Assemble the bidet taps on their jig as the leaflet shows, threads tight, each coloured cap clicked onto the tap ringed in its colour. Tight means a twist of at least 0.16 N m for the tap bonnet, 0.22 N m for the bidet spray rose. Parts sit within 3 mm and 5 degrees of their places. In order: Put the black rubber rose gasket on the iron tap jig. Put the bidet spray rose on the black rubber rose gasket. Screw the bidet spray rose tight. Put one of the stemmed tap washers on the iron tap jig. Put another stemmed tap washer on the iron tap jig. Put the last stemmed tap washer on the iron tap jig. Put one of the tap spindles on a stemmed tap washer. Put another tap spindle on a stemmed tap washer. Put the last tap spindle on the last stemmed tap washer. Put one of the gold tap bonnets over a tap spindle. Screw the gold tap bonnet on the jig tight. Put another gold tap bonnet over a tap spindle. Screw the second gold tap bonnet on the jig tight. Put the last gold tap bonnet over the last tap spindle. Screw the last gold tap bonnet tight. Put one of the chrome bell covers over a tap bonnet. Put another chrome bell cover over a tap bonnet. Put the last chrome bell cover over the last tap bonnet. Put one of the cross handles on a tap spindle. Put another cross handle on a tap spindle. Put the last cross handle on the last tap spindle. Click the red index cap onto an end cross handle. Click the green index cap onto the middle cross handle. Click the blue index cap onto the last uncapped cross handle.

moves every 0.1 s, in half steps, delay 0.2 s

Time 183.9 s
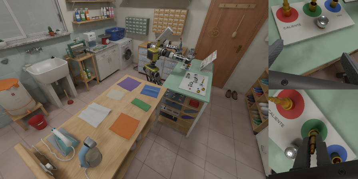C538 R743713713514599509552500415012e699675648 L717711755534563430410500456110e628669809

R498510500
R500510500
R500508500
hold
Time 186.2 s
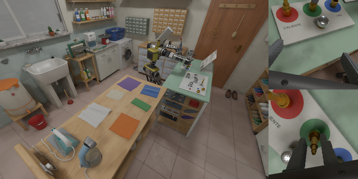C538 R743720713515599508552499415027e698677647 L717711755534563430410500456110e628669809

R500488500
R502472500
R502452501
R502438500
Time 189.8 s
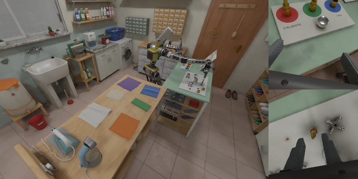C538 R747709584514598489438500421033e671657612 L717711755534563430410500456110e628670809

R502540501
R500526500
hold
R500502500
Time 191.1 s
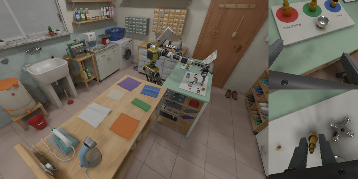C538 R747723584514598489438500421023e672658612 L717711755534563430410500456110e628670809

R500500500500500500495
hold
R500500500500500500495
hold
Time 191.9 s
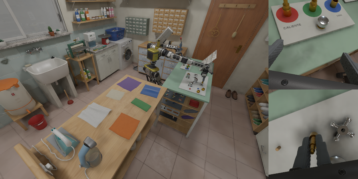C538 R747724584514598490438500421012e672658612 L717711755534563430410500456110e627670809

R500500498500500500497
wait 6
R500488498
R500472498
R500446498
R499430502500498500500
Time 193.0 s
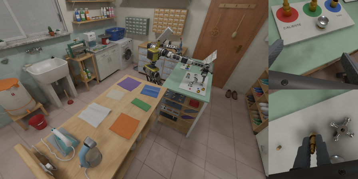C538 R747721584514598490438500421011e671658612 L717711755534563430410500456110e628670809

R497436530500492500500
R494452559500484500500
R487474581500480500500e469486483
R483490591500476500500
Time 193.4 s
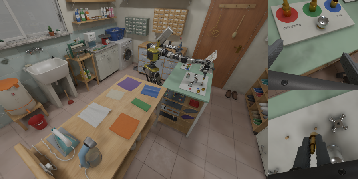C538 R746708590515598490443500418011e668655610 L717711755534563430410500456110e628670809

R484498595500474502500
R485500597500476502500
R485500597502476500500
R486500594502474500500
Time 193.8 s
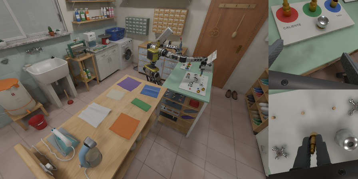C538 R743706611516598492459499409011e663652608 L717711755534563430410500456110e628670809

R486498594500474502500
R485498597500476502500
R487498596502476500500
R486498594502474500500
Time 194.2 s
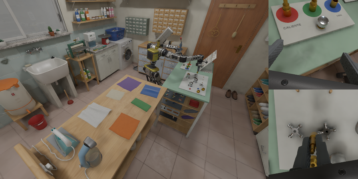C538 R740706629517598495475499403011e663652608 L717711755534563430410500456110e627670809

R486496592500474502500
R486496594500476502500
R486496594500476500500
R484494595500474500500
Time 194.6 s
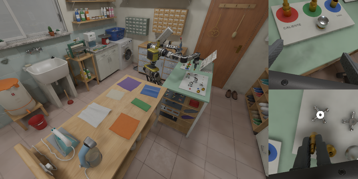C538 R737705652517599499496500400011e669656611 L717711755534563430410500456110e627670809

R484492595500474500500
R486494594500476500500
R486496594502476500500e547524540
R485498590502476500500e544520543
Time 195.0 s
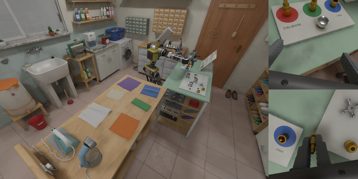C538 R734704671517599501513499401011e676661615 L717711755534563430410500456110e627670809

R488504577500478500500e539518542
R491510562500480502500
R495522538
R496534517
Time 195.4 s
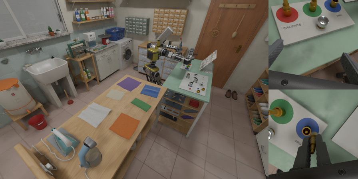C538 R731705690516599505532500405011e687667626 L717711755534563430410500456110e628669809

R498534507
R500526502
hold
R500504498
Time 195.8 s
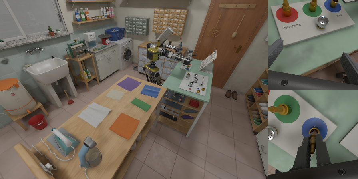C538 R731711693516599505533500405011e688668627 L717711755534563430410500456110e628669809

hold
hold
R500502500
R500504500
R500508500
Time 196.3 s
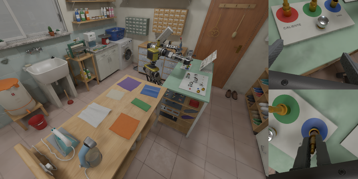C538 R731712693516599506533500405011e687669627 L717711755534563430410500456110e628669809

R502510500
R502510500
R500510500
hold
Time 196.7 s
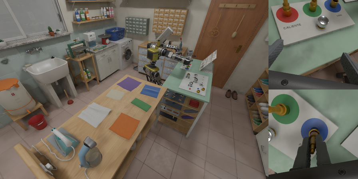C538 R731714693516599505533500405011e687669627 L717711755534563430410500456110e628669809

hold
hold
R500504500
R500508500
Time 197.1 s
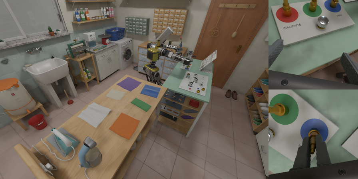C538 R731715693516599506533500405011e687669627 L717711755534563430410500456110e628669809

R500508500
R500508500
R500510500
R500510500
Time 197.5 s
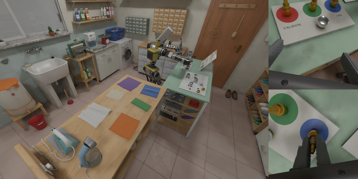C538 R731717693516599505533500405011e687669627 L717711755534563430410500456110e628669809

R500510500
R500508500
R500506500
hold
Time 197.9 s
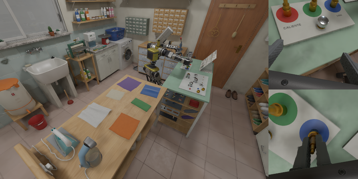C538 R731719693516599506533500405011e687670627 L717711755534563430410500456110e628669809

hold
R500506500500500500515
hold
hold
hold
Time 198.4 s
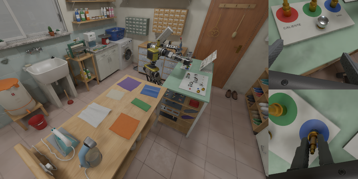C538 R731719693516599506533500405026e687670627 L717711755534563430410500456110e628669809

R500500500
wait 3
R500486500
R500472500
R500452500
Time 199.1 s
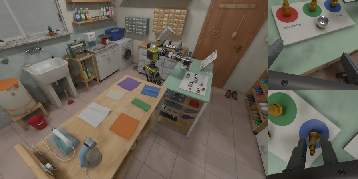C538 R731720693516599506533500405026e687670627 L717711755534563430410500456110e628669809

R500436498500498500504
R498432490498492500500
R493440481498486500500
R493464471496476501500
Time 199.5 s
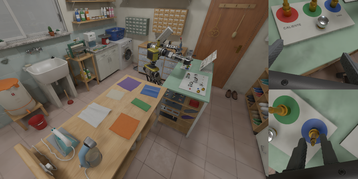C538 R731708692516598506534500406030e687668627 L717711755534563430410500456110e628669809

R491486463497466503500
R490500459497464503500
R487504458495464503505
R487506456495462503500
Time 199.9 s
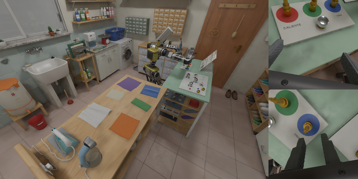C538 R729701685514599507552498415030e683664622 L717711755534563430410500456110e628669809

R489506455496462501505
R489506455496462501500
R489504457495462503500e472488478
R489504457495462503500e472490480
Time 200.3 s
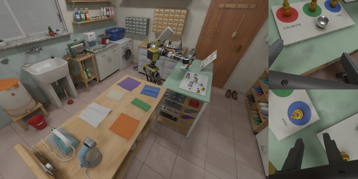C538 R726702676511599507574496433038e676659615 L717711755534563430410500456110e628669809

R487506456497464503505e468486479
R486504454497464503500
R486504454496462501500
R489504455496462501500
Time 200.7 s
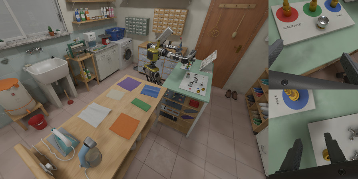C538 R724703667507600506588496454043e671657612 L717711755534563430410500456110e628670809

R487504456495462503505
R487504456495462503500
R489506455496464501500e474492488
R489506455497464503500
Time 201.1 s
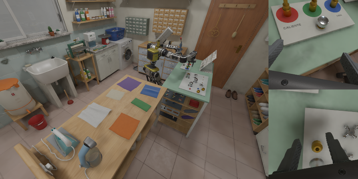C538 R721704657504600504598497481048e664653608 L717711755534563430410500456110e627670809

R489504457495462503505
R488510462495462503500
R492516467496466501500
R493526471496476501500
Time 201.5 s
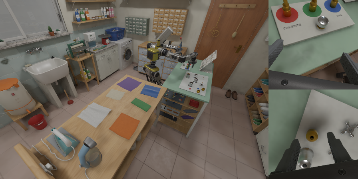C538 R718706647501600502599499513053e657650606 L717711755534563430410500456110e628669809

R494536475498486500500
R498544484
R500552492
R500554498
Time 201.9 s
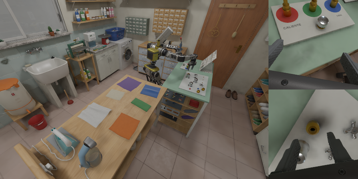C538 R717712641500600500596500529053e655649605 L717711755534563430410500456110e628669809

R500552500
R500540500
R500526500
hold
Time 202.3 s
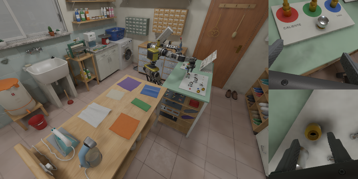C538 R717724640500600500596500528053e657649606 L717711755534563430410500456110e628669809

R500502500
hold
hold
hold
hold
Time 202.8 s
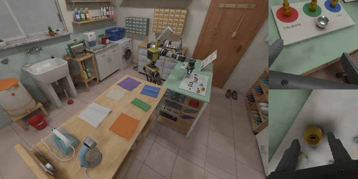C538 R717726640500600500596500528053e657649606 L717711755534563430410500456110e628669809

R500500502
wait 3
R500506502500500500503
R500514502500500500495
R500520500
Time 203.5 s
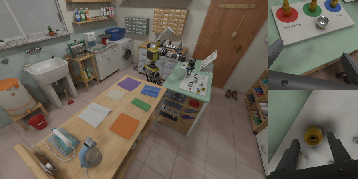C538 R717726640500600500596500528054e657650606 L717711755534563430410500456110e628669809

R498520500
R499518502
R500514502
hold
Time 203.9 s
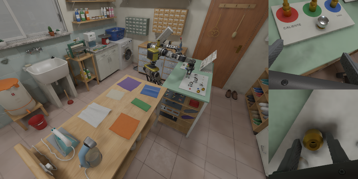C538 R717731641500600500596500528048e659650606 L717711755534563430410500456110e628669809

R500502500500500500503
R500500500500500500495
hold
R500500500500500500495
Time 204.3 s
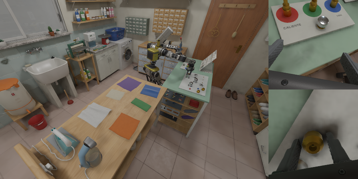C538 R717731641500600500596500528043e659650606 L717711755534563430410500456110e628669809

hold
R500500500500500500495
hold
hold
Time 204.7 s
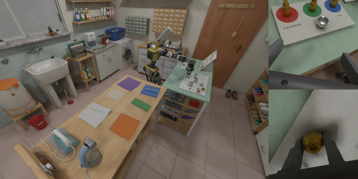C538 R717732641500600500596500528037e659650606 L717711755534563430410500456110e628669809

hold
R498488500500500500495
R498474500
R500452500
R500432502e482500494
R501416504
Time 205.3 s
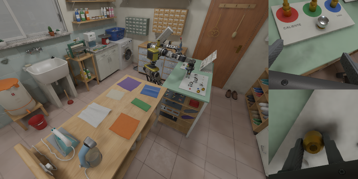C538 R717728641500600500596500528037e657649606 L717711755534563430410500456110e628669809

R504410507
R511418518500494500500
R516436531500486500500
R519458543500476500500
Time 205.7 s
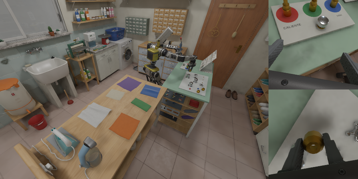C538 R717712642501600500596499528037e655649605 L717711755534563430410500456110e628670809

R521476550500468500500
R525488558498464500500
R527494565498462500500
R528496569500462500500
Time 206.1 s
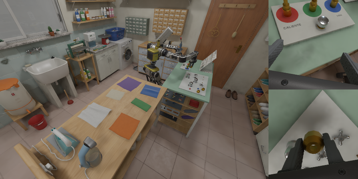C538 R722701652501600500588500547037e666654609 L717711755534563430410500456110e627670809

R528498569502462500500
R528496569500464500500
R528496569500464500500
R528496569500462500500e552522553
